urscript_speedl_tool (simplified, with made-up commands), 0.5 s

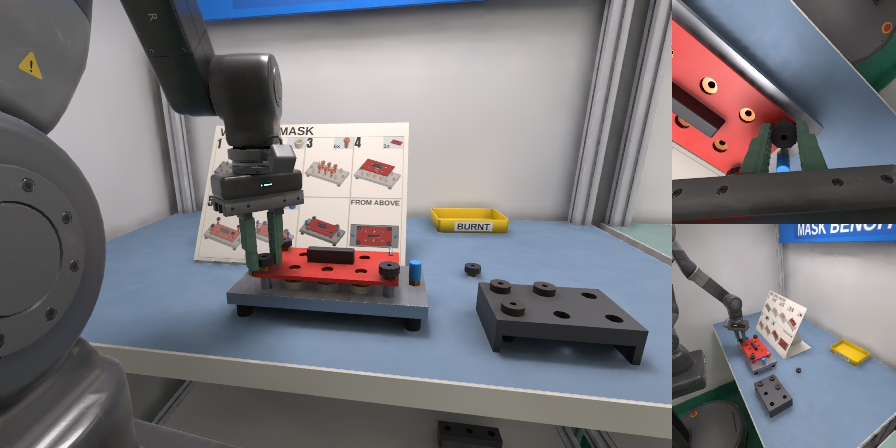R -104 179 454, 0 100 0, -80 0 -60, 25. Base. Camera 265, 0 28 96, 100 2 0

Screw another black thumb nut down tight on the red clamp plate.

speedl(in_tool([0.001, -0.001, 0.001, 0.00, 0.00, 0.43]), a=5)
rq_move(173)
set_base([0.000, 0.000, 0.000])
